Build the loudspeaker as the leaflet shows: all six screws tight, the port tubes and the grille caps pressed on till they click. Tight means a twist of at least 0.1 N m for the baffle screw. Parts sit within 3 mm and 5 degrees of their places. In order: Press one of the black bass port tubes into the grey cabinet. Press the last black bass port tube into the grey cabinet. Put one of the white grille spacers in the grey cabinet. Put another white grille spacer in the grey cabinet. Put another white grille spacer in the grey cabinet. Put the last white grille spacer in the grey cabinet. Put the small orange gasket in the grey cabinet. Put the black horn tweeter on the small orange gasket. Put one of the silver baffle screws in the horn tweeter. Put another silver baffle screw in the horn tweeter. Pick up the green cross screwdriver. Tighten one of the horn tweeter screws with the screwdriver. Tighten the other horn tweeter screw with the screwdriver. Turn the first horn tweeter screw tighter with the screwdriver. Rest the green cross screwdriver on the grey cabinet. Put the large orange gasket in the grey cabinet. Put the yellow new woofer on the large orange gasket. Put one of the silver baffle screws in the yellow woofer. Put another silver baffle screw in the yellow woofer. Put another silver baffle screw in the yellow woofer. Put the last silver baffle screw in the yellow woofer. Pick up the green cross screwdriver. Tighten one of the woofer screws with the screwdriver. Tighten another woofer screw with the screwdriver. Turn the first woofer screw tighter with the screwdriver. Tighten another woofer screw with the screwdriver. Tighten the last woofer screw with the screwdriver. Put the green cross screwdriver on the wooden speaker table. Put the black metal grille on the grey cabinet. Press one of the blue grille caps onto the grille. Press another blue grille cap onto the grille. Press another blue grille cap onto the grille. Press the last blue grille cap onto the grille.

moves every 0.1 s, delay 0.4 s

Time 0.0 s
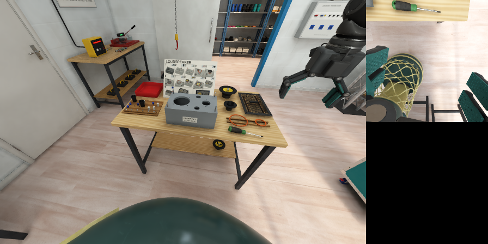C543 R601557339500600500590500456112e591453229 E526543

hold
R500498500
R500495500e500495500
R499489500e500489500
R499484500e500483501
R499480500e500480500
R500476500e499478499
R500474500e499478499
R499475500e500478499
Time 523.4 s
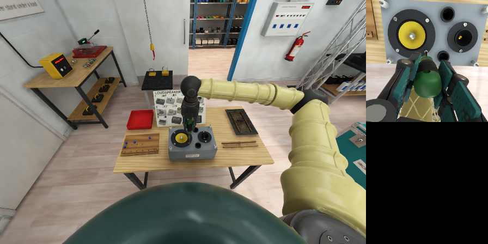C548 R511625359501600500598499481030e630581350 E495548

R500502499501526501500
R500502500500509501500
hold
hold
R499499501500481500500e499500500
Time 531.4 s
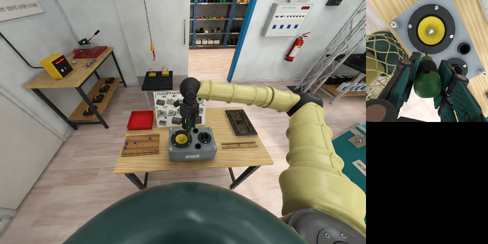C548 R510627359500600500564500577030e629585351 E495548

R500501498500466500500
R500502498500486500500
R500501500500499500500
hold
hold
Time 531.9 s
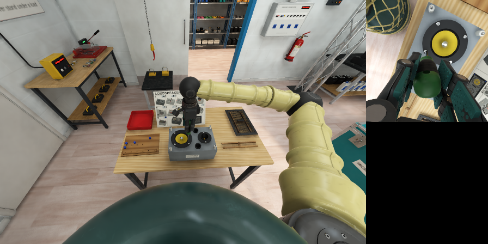C548 R509626358500600500472500596030e628584351 E495548

R499500500
hold
R499499500
R500496500
R500493499500497500500
R500489499500491500500
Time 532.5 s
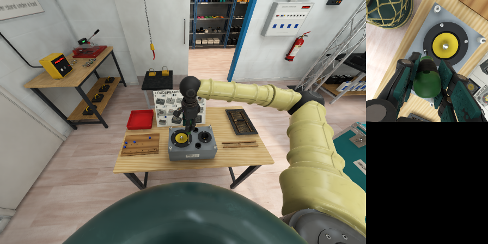C548 R509625358500600500469500595030e628583351 E495548

R501488499500483500500e501496500
R502492499499472500500
R504497498499462500500
R504499498500455500500e507482496
R504500497500451500500e507487496
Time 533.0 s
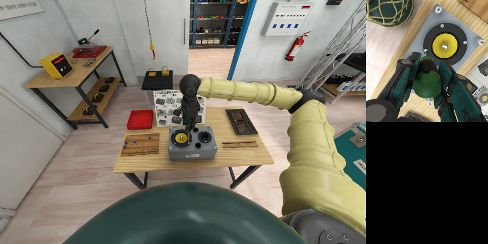C548 R509622358500600500463500593030e628581351 E495548

R504499497500449500500e506497496
R505501497499449500500e505505496
R505501499499449500500e505503496
R505503497500450500500e505505497
R504501497500450501500e505503497
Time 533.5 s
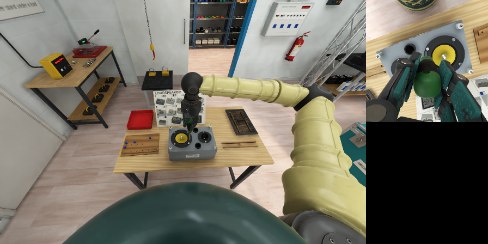C548 R511621357500600500411500546030e631577350 E495548

R504501497499449500500e505504497
R504499499500451500500e504502497
R503501498500456500500e504501497
R503503497499463500500
R502499499500472500500e503501498
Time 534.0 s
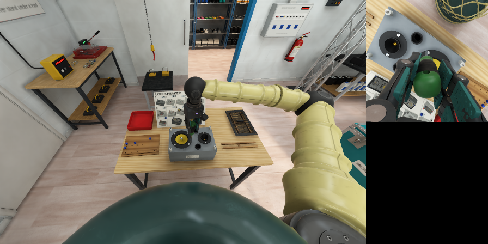C548 R514623355500600500411500455030e634580348 E495548

R502500499500482500500
R501500499500492500500
hold
hold
R490503505
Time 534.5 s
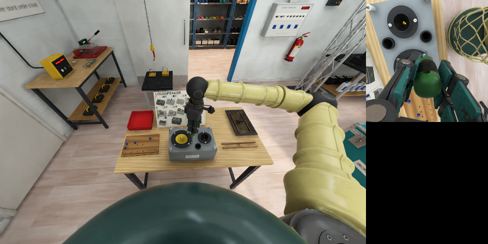C548 R516624355500600500465500406030e635582346 E495548

R483506510
R486507508
R494506503
R500506500
R501505499500503500500e501507499
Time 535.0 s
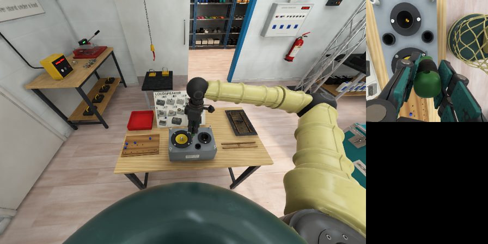C548 R515625355500600500472500404030e634582347 E495548

R499504499500521500500e500506500
R498503498500540500500e499503500
R498503498500549500500e499503501
R498503498500551500500e499502500
R497503498500552500500e498504501
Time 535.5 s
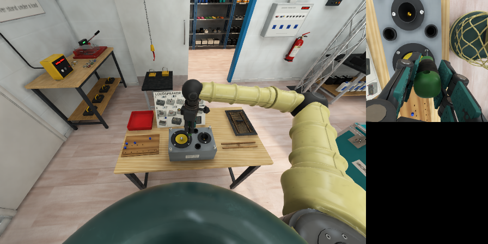C548 R512629358500600500470500405030e631584349 E495548

R496503499500552500500
R496502499500551500500e498502501
R497502500500550501500e499505500
R498502501500549501500e500504500
R498502501500534501500
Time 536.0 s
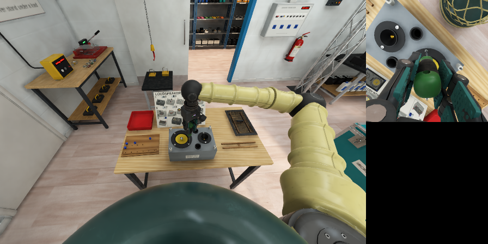C548 R511628357500600500413500451030e630585350 E495548

R499502500500515501500
R499502500
hold
R499502501500501501500
R499502501500517501500e500503500
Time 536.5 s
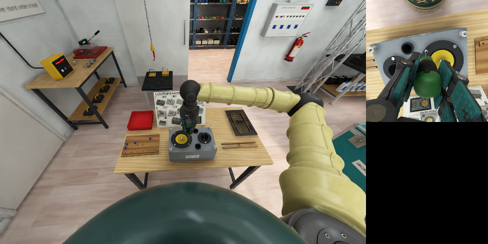C548 R510628357501600500408501539030e629585351 E495548

R498502501501537500500e500503500
R498502502501548500500e499503500
R498502502500550500500e500501499
R499502501501534500500
R499502500500514501500
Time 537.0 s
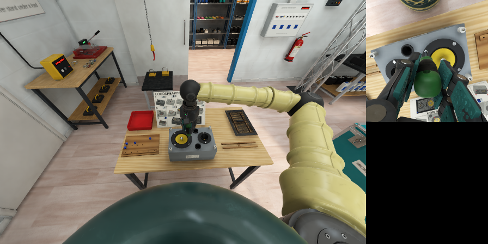C548 R510627357500600500416501554030e629584351 E495548

hold
hold
R500502501500520500500e501502499
R500502502500542500500e501502499
R500502502500551500500e501502499
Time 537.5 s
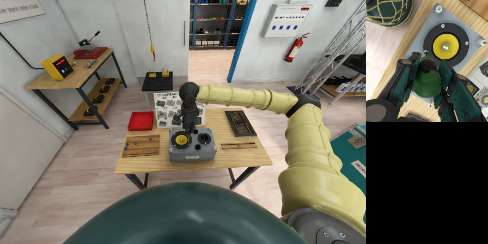C548 R509631358500600500467500594030e628587351 E495548

R500502502500548500500e501503500
R500502501500530500500
hold
hold
R500502499500500501500
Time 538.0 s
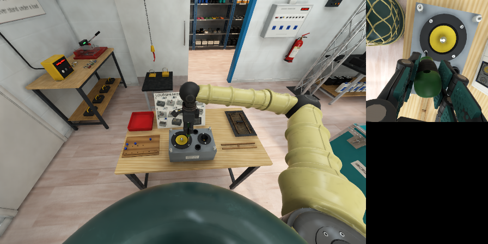C548 R509631358500600500506500600030e628588351 E495548

hold
hold
R500502501499521500500e500503499
R500502501499542500500e501503499
R501502501500550500500e502503498
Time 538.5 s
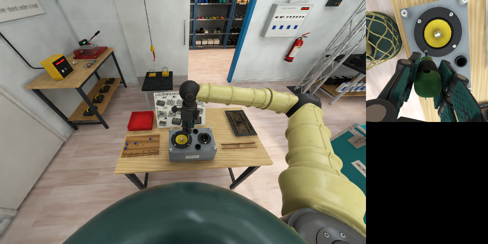C548 R509630359500600501542499591030e628587351 E495548

R501502500500548501500
R501502500499531501500e503502498
R500502500499511501500
hold
hold
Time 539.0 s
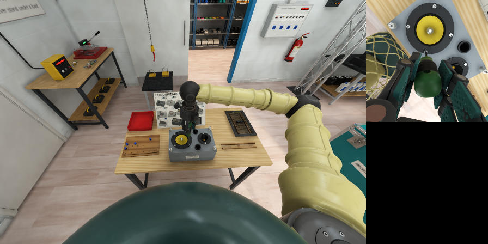C548 R510631359501600501580499561030e628588351 E495548

R500502499500521501500e502503498
R501502499500542501500e503503497
R501502499500550501500e504503497
R501502499500548501500e504504497
R500502499500530501500
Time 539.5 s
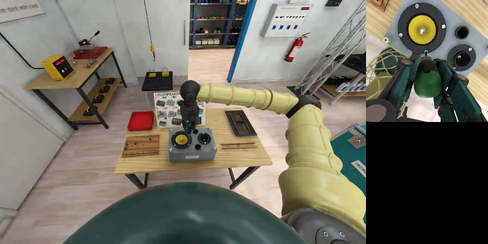C548 R510630359501600500593499536030e629588350 E495548

R500502500500511501500
hold
hold
R500502499501521501500e502503498
R500502498501542501500e503504498
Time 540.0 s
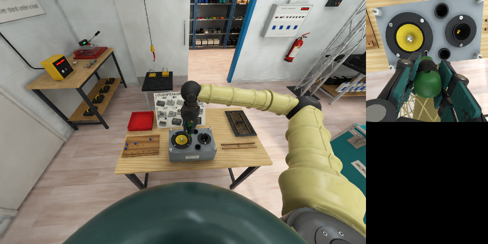C548 R511631359501600500593499463030e629589350 E495548

R500502498501550501500e503504498
R500502498501548501500
R500502499500531501500e503502497
hold
hold
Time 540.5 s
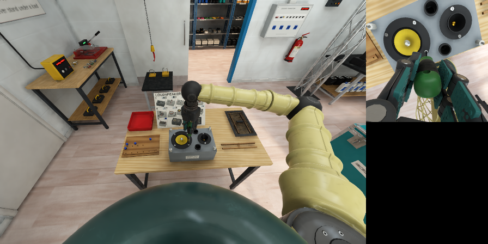C548 R512630359501600500577499436030e630589350 E495548

hold
R499499500500481500500e500499500
R498496501500463500500e499497501
R498496502500455501500e499497501
R498497502500455501500e499498501
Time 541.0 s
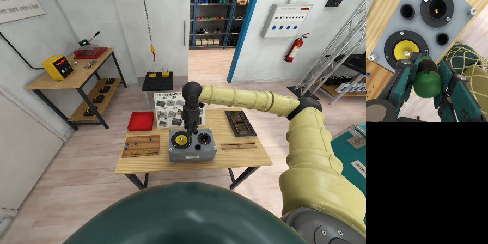C548 R512631358500600500540500408030e631590349 E495548

R498499501500455500500e498499502
R498499501500455500500e498498502
R497500500500455500500e498499501
R497499500500455500500e498499501
R498500499500454500500e498499501
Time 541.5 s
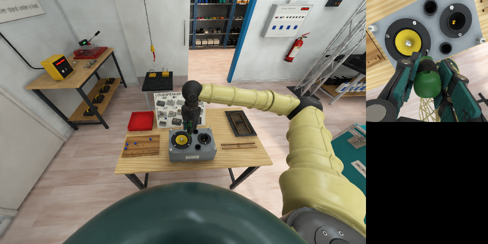C548 R511630359500600500585500447030e630589349 E495548

R498501499500458500500
R499500500500474500500
R499501500500490500500e499502501
R499502499
R500504500500504500500
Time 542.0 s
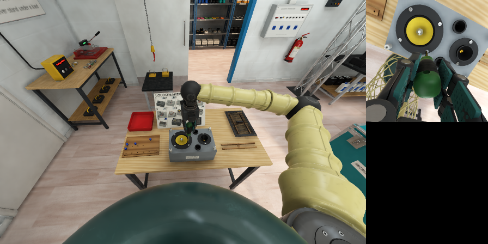C548 R510630359500600500596500528030e629589350 E495548

R501504500500522500500e502503498
R502504500500541500500e502504497
R502504500500550500500e502504497
R502505500499552500500e503504498
R501504499499543500500e502504498
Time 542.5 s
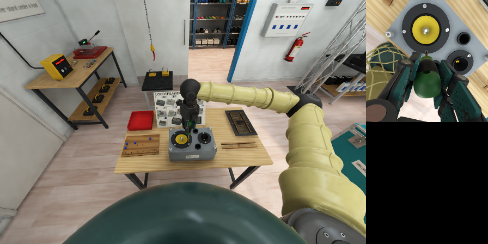C548 R510628359500600501587500550030e629586350 E495548

R501504499500523500500e502504498
Re502503499
hold
hold
R499500500
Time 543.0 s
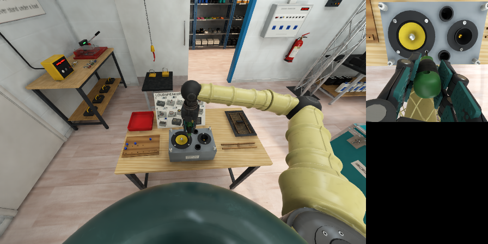C548 R511631359500600500596500471030e630589350 E495548

R499495500500500500500
R500488499500496500500e502484501
R500484499500489500500e503474500
R500489499499478500500e502481500
R500496499499467500500e502492499
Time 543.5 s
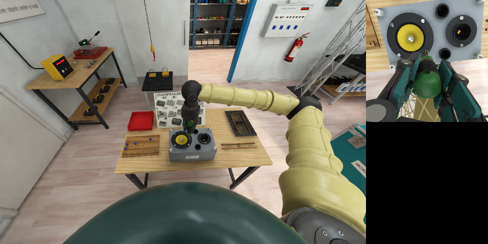C548 R511630359500600500594500465030e630589349 E495548

R501501498500458500500e502501499
R502499499500452501500e503500499
R502500498499450500500e502502499
R502498498500450500500e502500499
R501499498500449500500e502499498
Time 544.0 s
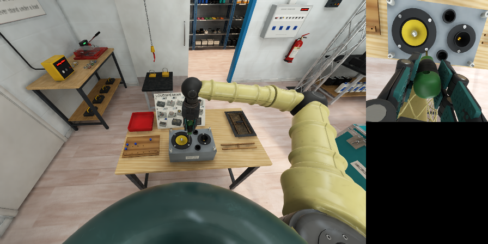C548 R511627359500600500600500496030e631583350 E495548

R501501497500449500500e502503499
R502498499500449500500e502499499
R502501498499449500500e502503499
R501498499499450500500
R501500498500450500500e502501498
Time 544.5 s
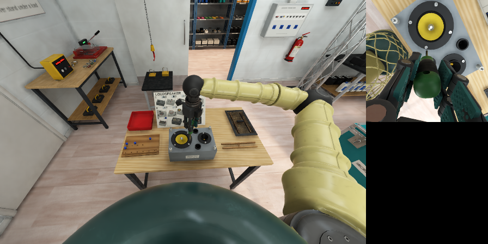C548 R512624358500600500563500577030e632581349 E495548

R501500497500449500500e502503498
R502500497500449500500e502502498
R502501498500449500500e502502498
R501500499500449501500e502502499
R501500498500449501500
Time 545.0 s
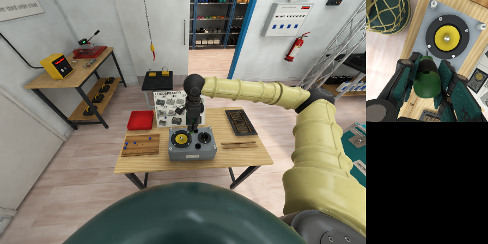C548 R513624357500600500475500597030e633580348 E495548

R501502497500449500500e502502499
R501499498500450500500e501502499
R501502498499450500500e501503499
R502501498499449500500e502501498
R502501498500449500500e502502498
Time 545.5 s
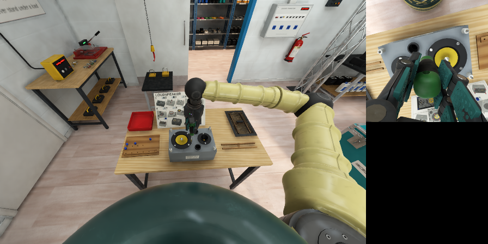C548 R514626356500600500410500545030e634583347 E495548

R502500498500450500500e502501498
R501502498500454500500
R501501499500460500500e502500499
R501501498500469500500
R501499499500478500500
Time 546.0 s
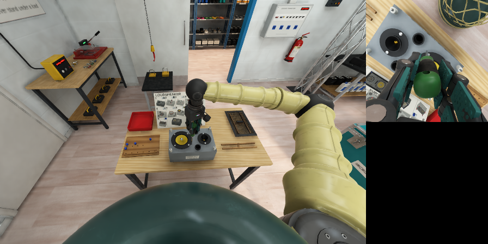C548 R515627355500600500416500445030e635584346 E495548

R500499500500488500500e500501500
R499500499
hold
R499499500500500500500
R498500501
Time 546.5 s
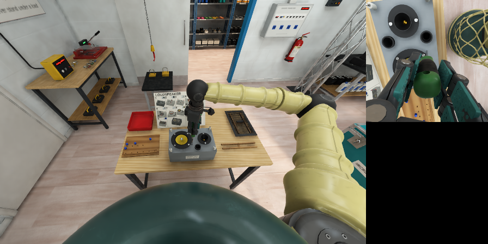C548 R516627354500600500468500405030e635583346 E495548

R491503506
R484506511
R486507509
R494506504
R500505500
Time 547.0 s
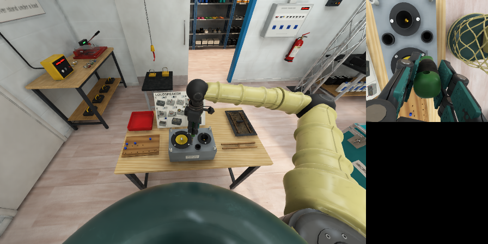C548 R516626354500600500471500404030e635583346 E495548

R501505498500503500500e501506499
R500503499500517500500e500506499
R498502499500533500500
R498501499500541500500e499502501
R498501498500542500500e499504500
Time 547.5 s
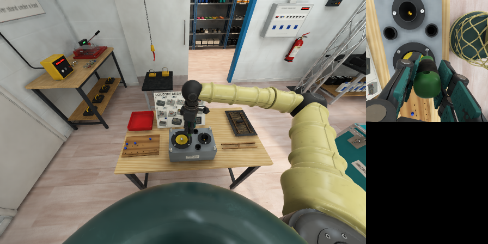C548 R511629358500600500471500404030e631584349 E495548

R498501499500542501500e500504500
R498501499500539501500
R498501499500525500500e500503500
hold
hold
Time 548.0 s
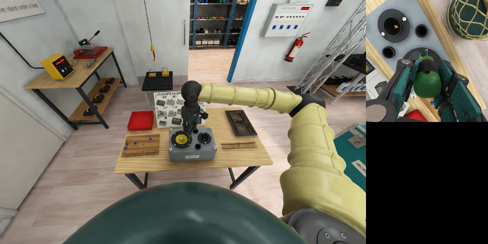C548 R511629357501600500430500429030e630585350 E495548

hold
R499501499500521501500e501502499
R498502500500542501500e500503500
R497502500500551500500e499503500
R497502500500549500500
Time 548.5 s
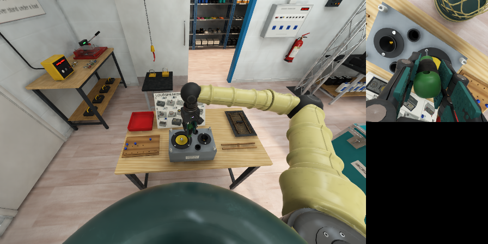C548 R511631357501600500406501467030e630587350 E495548

R498502500500531501500e501502499
R499502500500512501500
hold
hold
R499502500501521501500e501502499
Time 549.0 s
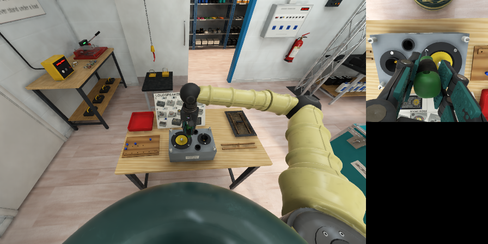C548 R510632357501600500405501532030e629588350 E495548

R499502501501537500500
R499502501500528500500e500502499
R499502501500512501500
hold
hold
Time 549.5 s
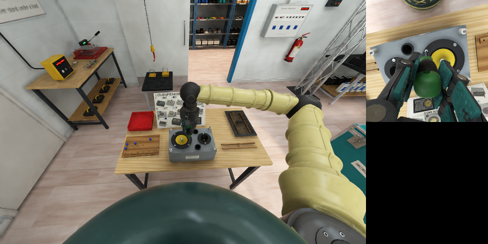C548 R510631357500600500410501544030e629588350 E495548

R500501500500499500500
R500500500500496500500
R500497500500496500500
R500494501
R502490504501500500500
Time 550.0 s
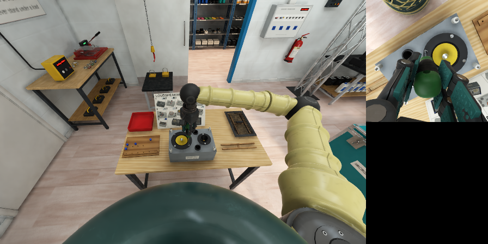C548 R510632357500600500428500570030e629589350 E495548

R504488508500503500500e503495498
R508491517500507500500e506497496
R513496527500510500500e509498494
R517500536500513500500e511500493
R519500541500514500500e510499493
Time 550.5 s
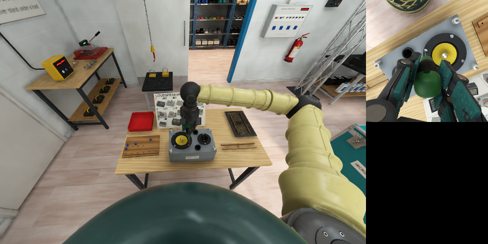C548 R510630358500600500426500567030e629587350 E495548

R518500538501514500500e508498494
R515500532501512499500e506498496
R512500524501509499500e504500497
R508500518501507500500
R504507509
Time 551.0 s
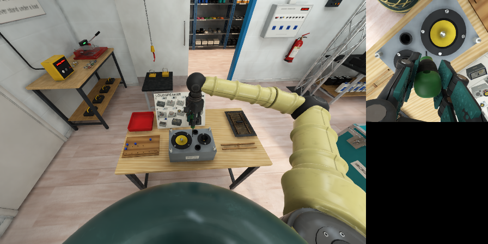C548 R517628373500600499440501580030e634587347 E495548

R501515502
R500523500e501511498
R500529500e501515498
R500535500e500517497
R499536500e500516497
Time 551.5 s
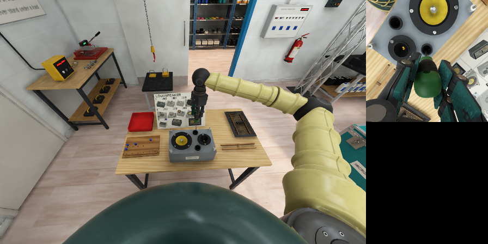C548 R523630385500600500453500588030e636587345 E495548

R499533499e500514497
R499528498e500513498
R500519499e500508498
R500514499e500506499
R500511500e499505499
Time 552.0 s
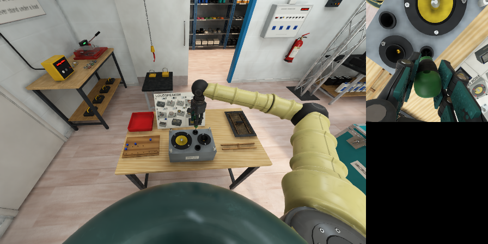C548 R523646386500600500453500588030e636594344 E495548

R500511500e499506499
R499508500
R499506499
hold
R500501500
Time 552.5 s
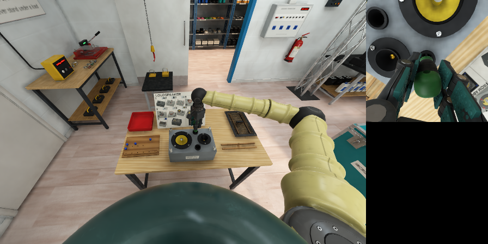C548 R523656385500600500453500588030e636598343 E495548

hold
hold
R499501500500500500526
R499500500
hold
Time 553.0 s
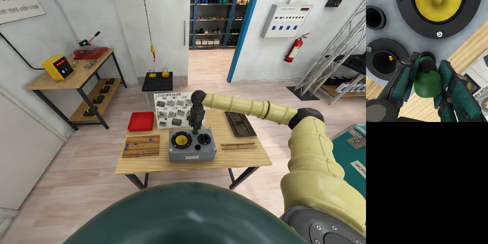C548 R523659386500600500453500588030e636599343 E495548

R499499500499500501500
R500500500497499505500
R501501501494498512500
R502503501488496520500e520514479
R503504501483494528500
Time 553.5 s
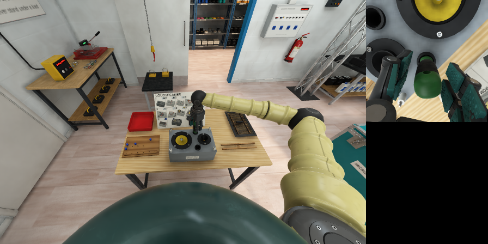C548 R523659385500600500453500588056e636599343 E495548

R504505502478493535500e520528472
R505504504475492540500e512536475
R504503504475493538500e501539483
R504502503477494532500e492536491
R502502502482495524500e489529496
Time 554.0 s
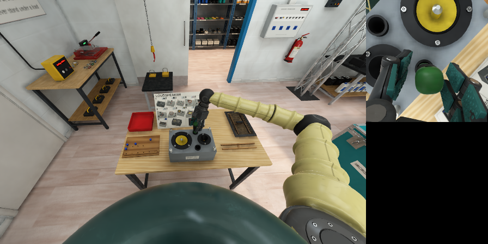C548 R523660386473595482448501585056e643605336 E495548

R501501501488497517500
R500500500493498509500
hold
hold
hold
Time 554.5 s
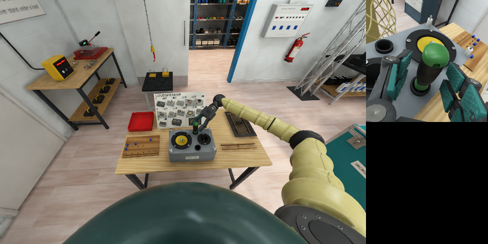C548 R526661388433550445437500578056e643622328 E495548

R499500499500500500460
R499501499500500500460
R499501499500500500460
hold
R499498500
R500496500500500500460
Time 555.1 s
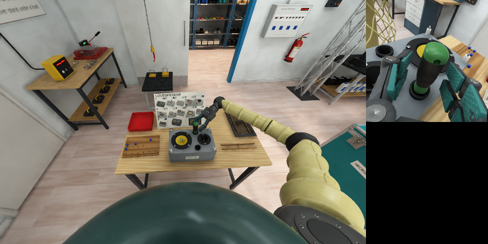C548 R526661388430541441436500577056e641625328 E495548

R500489499500500500490
R499481499500500500490
R499469500500500500490e504491501
R499459500e505488502
R500448500e506483503
